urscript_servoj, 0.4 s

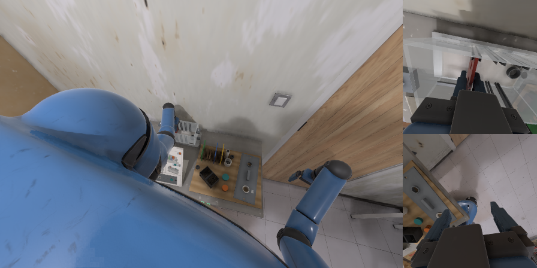R joints 4 20 92 0 -112 -4, 547 -251 216, 0 0 -100, 0 -100 0, 94. L joints 46 34 46 0 -81 -21, 458 604 93, 0 0 -100, 42 -91 0, 18. Torso joints 841. Base. Head 38 55. Camera 87 45 936, 45 35 -82, 62 -79 0
servoj([0.0757, 0.3510, 1.5975, -0.0001, -1.9488, -0.0758]) # right
rq_move(0) # right
servoj([0.7988, 0.5964, 0.8112, -0.0012, -1.4083, -0.3628]) # left
rq_move(207) # left
set_torso([0.841])
set_base([0.000, 0.000, 0.0000])
set_head([0.6631, 0.9601])

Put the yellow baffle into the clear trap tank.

servoj([0.8005, 0.5675, 0.9537, -0.0011, -1.5223, -0.3647]) # left
set_base([0.000, 0.000, -0.0007])
